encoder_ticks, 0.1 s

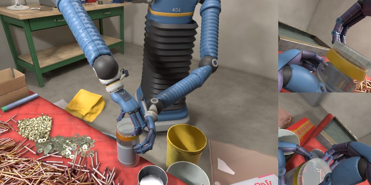R joints 111 50 -131 83 121 -26 -27, 848 -400 204, -3 -1 -100, 76 65 -3, 84, tips 13 -11 143, 24 86 142, 6 88 142, -10 83 138. L joints 51 -7 -70 57 -49 -33 168, 840 -394 111, 44 -86 -26, -90 -43 -9, 87, tips 14 9 145, 23 -95 142, 6 -93 142, -11 -91 138. Torso joints 229. Camera 1404 -471 692, -84 16 -52, 16 99 4
3310,2617,555,2997,3425,1752,1739,84,13,-11,143,24,86,142,6,88,142,-10,83,138,2631,1964,1247,2696,1488,1670,3964,87,14,9,145,23,-95,142,6,-93,142,-11,-91,138,229

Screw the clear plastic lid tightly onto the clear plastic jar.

3376,2579,434,3027,3350,1849,1954,69,17,25,148,22,67,139,5,78,140,-10,77,137,2631,1963,1248,2696,1493,1667,3960,71,17,-19,146,21,-72,140,5,-80,140,-11,-86,138,229
